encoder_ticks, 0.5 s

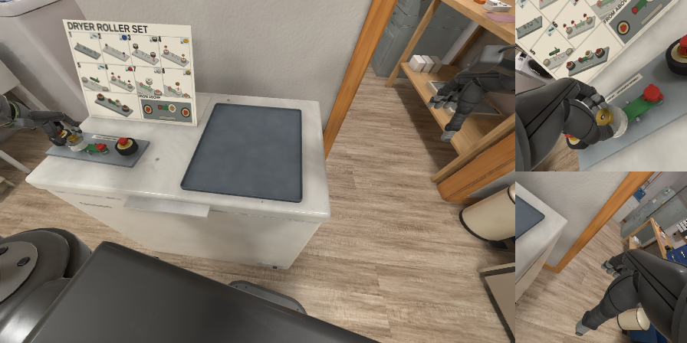R joints 134 56 -114 117 86 -73 60, 498 -211 1093, 0 0 -100, 100 0 0, 81, tips 13 -10 103, 18 89 104, 3 89 105, -11 90 102, -24 88 86. L joints 78 105 -87 77 107 -49 -22, 355 683 914, -3 0 -100, -98 -20 3, 24, tips 14 -22 104, 20 -58 105, 4 -59 105, -8 -33 49, -18 -34 43. Torso joints 657. Base. Camera 122 24 1318, 56 18 -81, 30 -95 0
3577,2689,755,3376,3023,1222,2732,81,13,-10,103,18,89,104,3,89,105,-11,90,102,-24,88,86,2932,3244,1064,2928,3268,1490,1800,24,14,-22,104,20,-58,105,4,-59,105,-8,-33,49,-18,-34,43,657,0,0,2048

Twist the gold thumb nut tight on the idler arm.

3573,2690,752,3379,3017,1226,2736,81,13,-10,103,18,89,104,3,89,105,-11,90,102,-24,88,86,2869,3214,1130,3107,2706,1283,2881,24,12,-22,104,20,-59,105,5,-58,105,-9,-34,56,-17,-33,50,661,0,0,2048
